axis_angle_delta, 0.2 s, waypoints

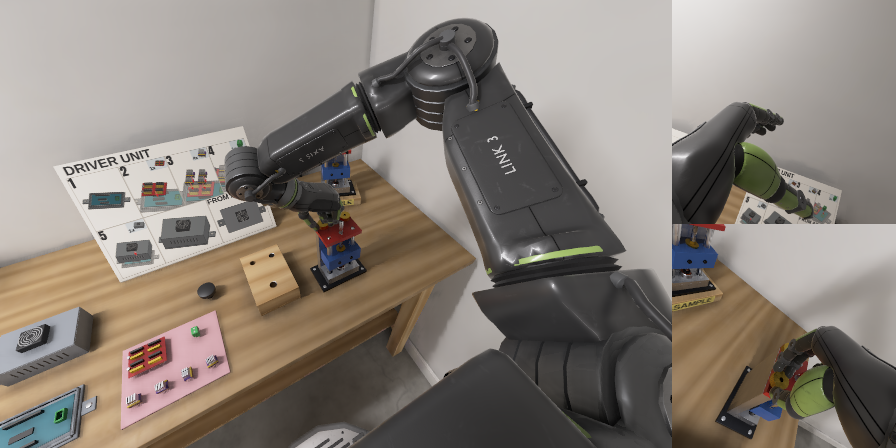R 467 -207 177, 1 -12 -99, 3 -99 12, 16, tips 14 32 124, 24 62 125, 6 63 125, -10 41 61, -21 40 55. L 398 194 608, 65 -64 -41, -76 -54 -37, 96, tips 15 12 123, 21 -106 124, 4 -106 125, -13 -107 122, -28 -104 102. Base. Head -29 45. Camera 94 -38 583, 62 -34 -71, -48 -88 0

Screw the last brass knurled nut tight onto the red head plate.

right position: 0.1 -0.1 0.0; rotation: 0.00 0.00 -1.00 30.0; gripper: 0.1; thumb: 0.4 2.8 -1.2; index: -0.2 -1.2 -0.5; middle: -0.1 -1.3 -0.6; ring: 0.0 0.1 -0.3; little: 0.0 0.0 -0.2
left position: 0.1 0.1 -0.1; rotation: 0.86 0.10 -0.51 0.1
base: 0.0 0.0 0.0
